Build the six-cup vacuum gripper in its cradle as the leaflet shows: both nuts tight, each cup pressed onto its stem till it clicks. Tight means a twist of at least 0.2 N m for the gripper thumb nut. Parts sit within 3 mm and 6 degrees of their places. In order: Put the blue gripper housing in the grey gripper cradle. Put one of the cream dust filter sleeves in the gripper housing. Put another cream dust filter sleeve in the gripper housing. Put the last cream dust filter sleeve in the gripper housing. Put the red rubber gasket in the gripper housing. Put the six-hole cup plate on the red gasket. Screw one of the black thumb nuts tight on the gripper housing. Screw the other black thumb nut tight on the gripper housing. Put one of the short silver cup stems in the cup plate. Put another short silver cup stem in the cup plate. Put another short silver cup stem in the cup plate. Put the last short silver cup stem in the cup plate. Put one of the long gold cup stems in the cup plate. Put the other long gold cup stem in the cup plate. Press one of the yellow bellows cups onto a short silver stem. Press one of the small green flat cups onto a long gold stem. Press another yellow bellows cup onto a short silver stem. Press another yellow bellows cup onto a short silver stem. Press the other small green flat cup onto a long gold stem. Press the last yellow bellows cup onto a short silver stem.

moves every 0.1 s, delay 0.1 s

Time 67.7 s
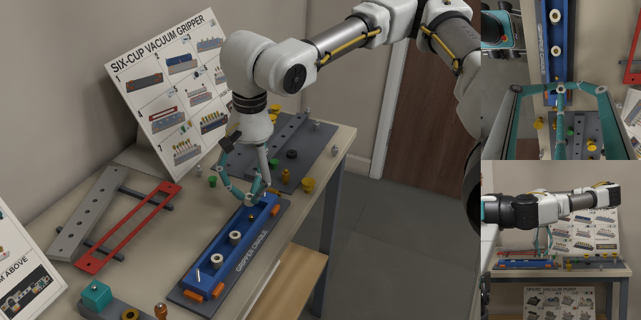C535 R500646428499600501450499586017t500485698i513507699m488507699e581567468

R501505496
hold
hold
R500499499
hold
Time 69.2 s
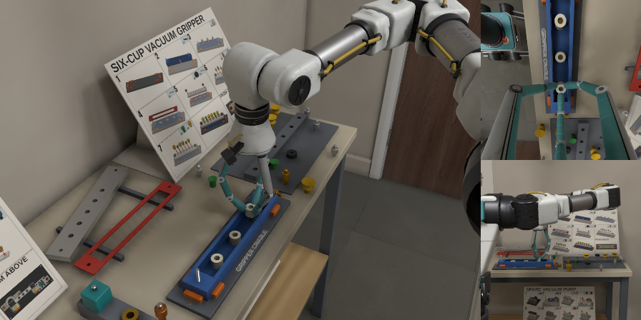C535 R500649427499600500449499586017t500485698i513507699m488507699e582568468

hold
R500501499e504498501
R500502498
R500503498
R500503498
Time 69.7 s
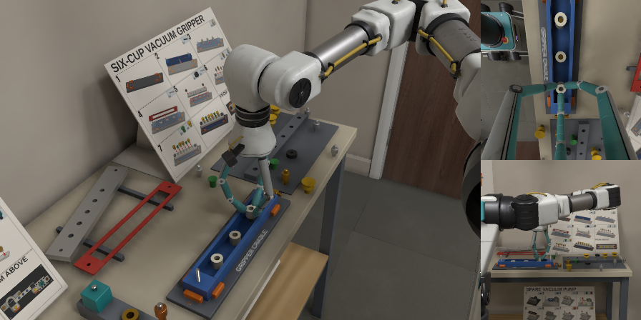C535 R500650427499600500449499586017t500485698i513507699m488507699e582568468

hold
hold
hold
Rt500504499i492496497m507497498
Rt500501499i497499499m502499499
Rt500499500i501500500m499500500
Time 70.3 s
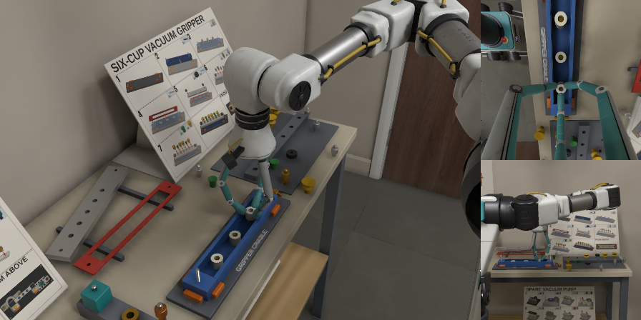C535 R500651426499600500449499586017t500485698i514507699m488507699e582568468

Rt500499500i501500500m499501500
Rt500498500i502501500m499501500
Rt500497500m499501500
hold
Ri502501500
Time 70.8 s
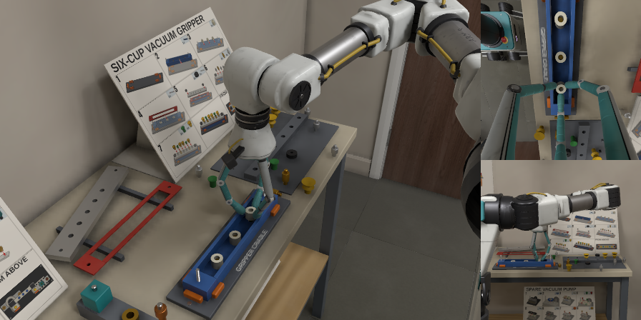C535 R500651427499600500449499586021t500483698i515508699m486508699e582568468

Rt500497501
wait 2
R501489499t500490501i508505501m494504500
R499478499t500481502i514509501m488507501
R489465499500497501500t500480501i516510500m484509500
R477461499500494500500t500484500i514509500m483509500
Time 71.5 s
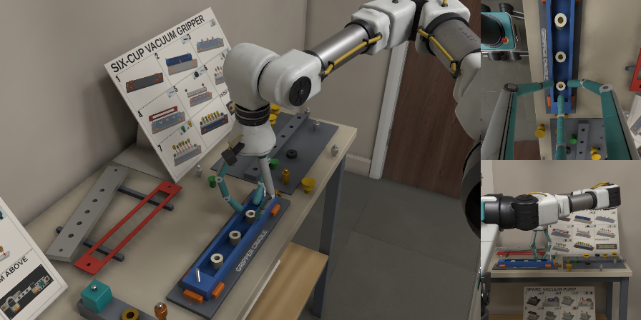C535 R500647427499600500449499586046t500468700i526514700m477513700e582566468

R461470499500490500500t500486500i513508500m484509500
R449485499500488499500t500489500i511506500m487507500e455488492
R441499499500486499500t500494500i507504500e447494489
R439506499501486500500e447499487
R439509499501486500500m499501500e448504485
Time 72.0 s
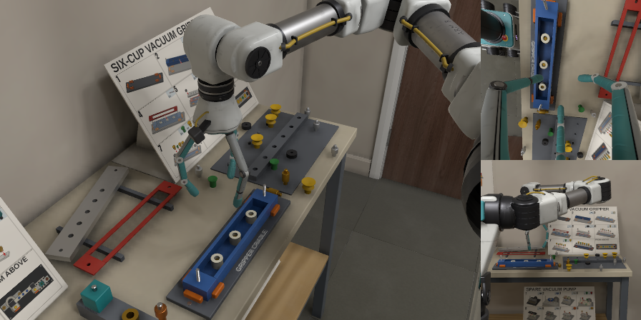C535 R483638427499600499437500578086t500450700i543524699m458524699e566561465

R440510499501486501500e448505482
R439510499501486501500
R440511499500486501500
R441511499500486501500
R446513500501487501500
